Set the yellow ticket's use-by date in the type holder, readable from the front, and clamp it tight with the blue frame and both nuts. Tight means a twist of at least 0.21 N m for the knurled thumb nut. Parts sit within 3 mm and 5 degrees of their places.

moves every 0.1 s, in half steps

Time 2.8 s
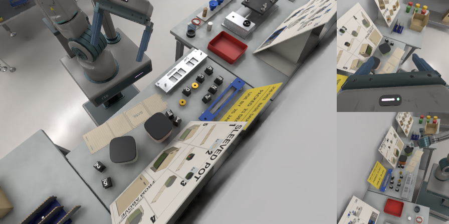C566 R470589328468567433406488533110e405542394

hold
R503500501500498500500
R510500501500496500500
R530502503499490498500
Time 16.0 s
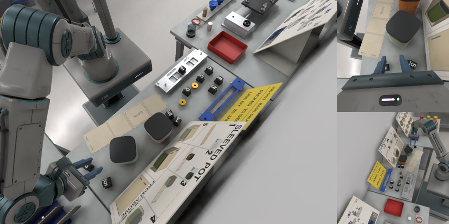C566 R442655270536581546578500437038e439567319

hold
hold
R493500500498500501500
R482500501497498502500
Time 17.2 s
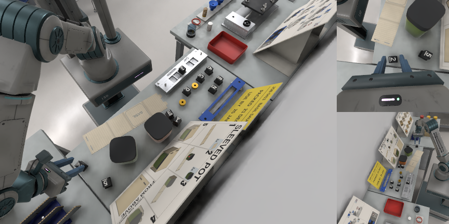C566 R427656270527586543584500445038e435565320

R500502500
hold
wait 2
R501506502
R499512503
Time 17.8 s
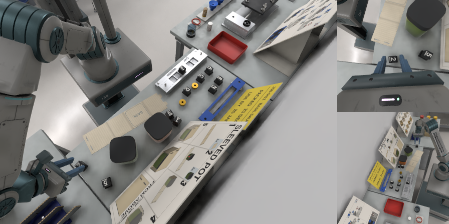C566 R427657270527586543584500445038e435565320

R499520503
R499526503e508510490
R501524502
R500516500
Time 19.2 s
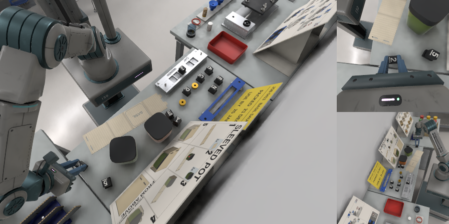C566 R427662271527586543584500445023e436567318

R500482500
R500460500
R500440500
R501426502
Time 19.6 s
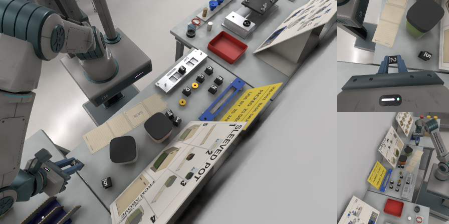C566 R427653271527586542584500445023e436565321

R503426505
R516436519
R529450534
R552472555500502500500
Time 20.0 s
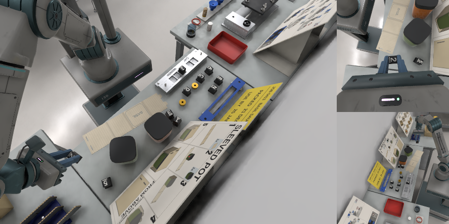C566 R431640276528586542583500445023e436558329

R570490575500504500500
R580498587502504499500
R582498591502504499500
R582498591500504500500
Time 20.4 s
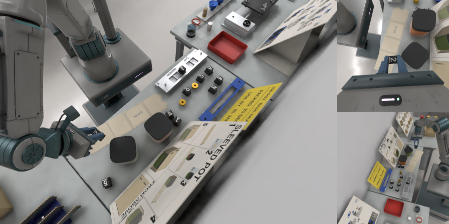C566 R448640294529586541582500442023e438549346

R582498591500504500500
R582500591500504500500
R582500591500504500500
R582498591500504500500
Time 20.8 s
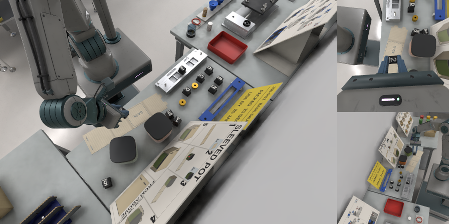C566 R466640314530586540580500440023e435543362

R582498591502504499500
R584500590502504499500
R584500590500504500500
R582498591500504500500
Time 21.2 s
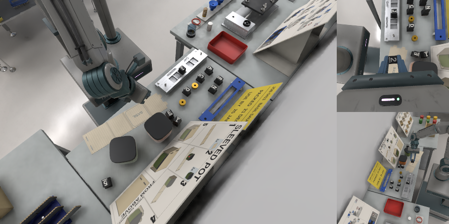C566 R485640333531586539578500438023e430541373

R582498591502504499500
R584500590501504497500
R584500590499504498500
R584498590500504500500
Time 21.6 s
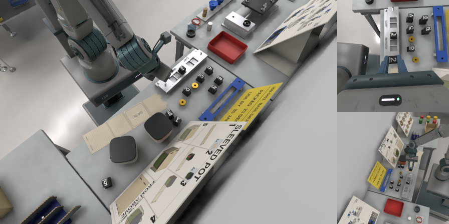C566 R502640353533586538576500435023e428540379

R585498592502504499500
R585500592501504497500
R584498590499506498500
R582498586
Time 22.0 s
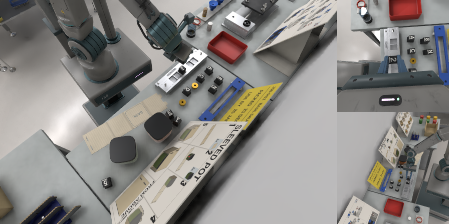C566 R520640372534586537574500433023e432540380

R579500581502504499500
R565502566
R545508548501502497500
R524526525499502498500
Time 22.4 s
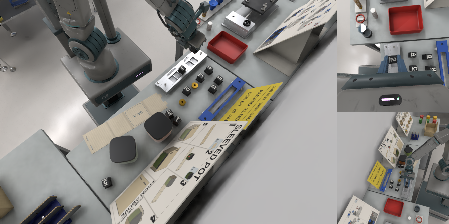C566 R532641385535586537573499431023e439541379

R512544509
R504558500
R501558497
R499540498
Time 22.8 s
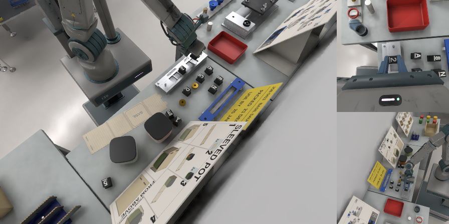C566 R533653386535586536573499431023e447543377

R499522498
R500508500
hold
R500500500
hold
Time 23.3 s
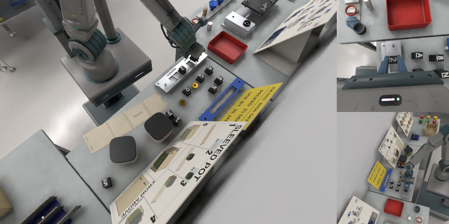C566 R533655386535586536573499431023e449544376

hold
R502502499
R505506497
R504510495
R501510497
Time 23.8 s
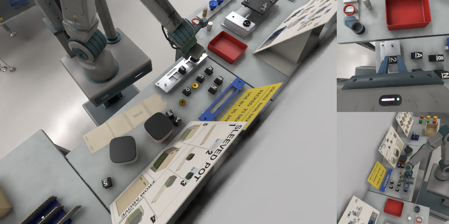C566 R534656385535586536573499431023e450544375

R498510501
R498512501500502500500
R500512500
R500510500
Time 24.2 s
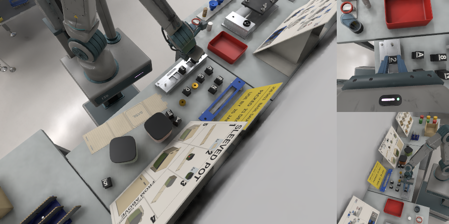C566 R534659385536586536572499431023e452545375

R500506500
R500500500
hold
hold
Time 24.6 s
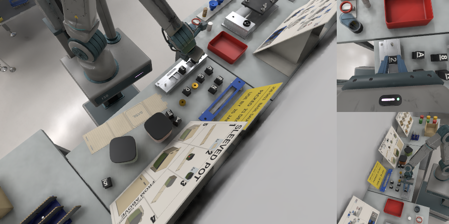C566 R534659385536586536572499431023e452545374

hold
hold
hold
R500500500500500500515
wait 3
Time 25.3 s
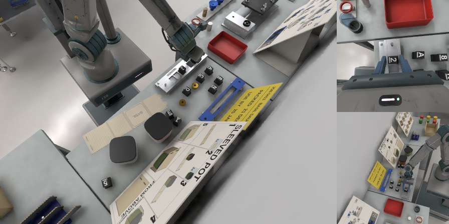C566 R534659385536586536572499431038e452545374

R499492498
R499482498
R500462500
R499444498
